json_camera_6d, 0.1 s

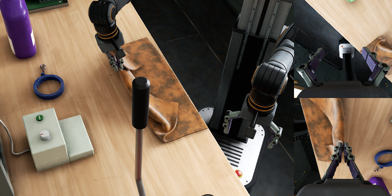R -99 -111 1378, 14 60 79, -89 42 -17, 5. L 272 108 1110, -3 66 75, -92 -31 23, 106. Camera 1103, 3 -66 -75
{"right": {"position": [-0.099, -0.111, 1.378], "rotation": [0.434, 0.676, -0.596, -0.890, 0.423, -0.168], "gripper": 0.005}, "left": {"position": [0.272, 0.108, 1.110], "rotation": [-0.390, 0.686, -0.614, -0.920, -0.313, 0.235], "gripper": 0.106}}

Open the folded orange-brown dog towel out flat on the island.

{"right": {"position": [-0.151, -0.073, 1.384], "rotation": [0.434, 0.676, -0.596, -0.887, 0.436, -0.151], "gripper": 0.004}, "left": {"position": [0.272, 0.108, 1.110], "rotation": [-0.390, 0.687, -0.613, -0.920, -0.313, 0.235], "gripper": 0.106}}
